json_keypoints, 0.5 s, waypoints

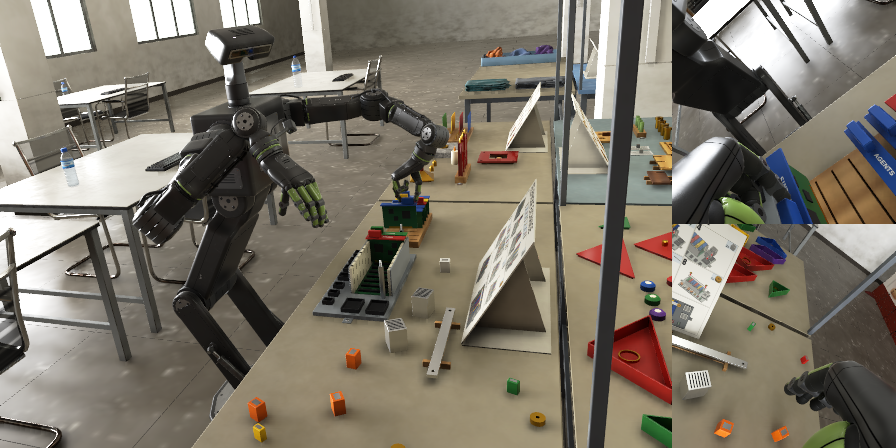R 381 -452 338, 0 0 -100, 94 -34 0, 96, tips 15 -12 123, 21 106 124, 4 106 125, -13 107 122, -28 104 102. L 474 153 163, 5 0 -100, 100 0 5, 20, tips 16 -22 124, 15 -70 125, 6 -43 68, -9 -40 61, -21 -39 55. Base. Camera 855 -1504 756, -33 87 -36, 94 32 -10
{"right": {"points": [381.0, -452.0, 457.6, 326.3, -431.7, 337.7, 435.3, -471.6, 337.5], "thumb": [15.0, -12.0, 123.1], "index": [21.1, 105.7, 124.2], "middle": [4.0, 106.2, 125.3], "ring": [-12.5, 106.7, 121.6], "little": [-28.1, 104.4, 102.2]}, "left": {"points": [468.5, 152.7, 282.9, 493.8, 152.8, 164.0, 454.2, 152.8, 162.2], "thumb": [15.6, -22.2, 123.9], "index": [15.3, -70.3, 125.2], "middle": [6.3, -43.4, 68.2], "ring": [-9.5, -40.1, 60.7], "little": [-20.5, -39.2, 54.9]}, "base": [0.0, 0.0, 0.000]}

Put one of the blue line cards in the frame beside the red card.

{"right": {"points": [380.9, -452.3, 457.4, 326.2, -432.0, 337.6, 435.2, -471.9, 337.3], "thumb": [14.9, -11.9, 123.1], "middle": [3.9, 106.2, 125.3]}, "left": {"points": [464.2, 119.8, 343.7, 480.3, 126.9, 224.4, 457.2, 116.9, 223.3], "thumb": [16.4, -33.8, 121.8], "index": [16.6, -58.4, 122.7], "middle": [6.3, -43.4, 64.3], "ring": [-9.4, -41.0, 56.8], "little": [-20.8, -40.2, 52.2]}, "base": [0.0, 0.1, 0.000]}
